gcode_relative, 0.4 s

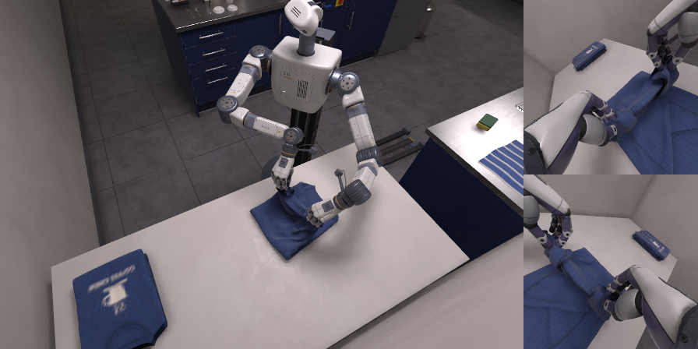R 535 157 155, 6 18 -98, 99 -12 3, 2, tips 17 40 123, 21 57 125, 4 58 124, -12 53 122, -27 55 109. L 613 324 154, -7 -12 -99, -71 70 -4, 2, tips 17 -41 122, 21 -58 125, 4 -58 124, -12 -55 122, -27 -56 109. Base. Camera 1190 385 1183, -52 -28 -81, -47 88 0

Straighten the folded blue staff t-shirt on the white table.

T1 G91 G1 X-19.7 Y7.2 Z-25.4 A0.9 B-4.2 C-0.9 S0.0
T2 G91 G1 X-19.4 Y7.8 Z-24.2 A-3.0 B-2.7 C1.0 S0.0
